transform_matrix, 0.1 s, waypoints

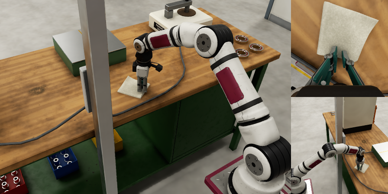R 328 -645 922, -3 -6 -100, -63 -78 6, 13. Camera 891 239 1775, -41 -63 -66, -85 53 3
matrix: 0.779 -0.627 -0.027 0.328 -0.627 -0.777 -0.056 -0.645 0.014 0.060 -0.998 0.922; gripper: 0.013

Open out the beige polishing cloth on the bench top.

matrix: 0.557 -0.830 -0.028 0.300 -0.831 -0.556 -0.031 -0.628 0.010 0.040 -0.999 0.922
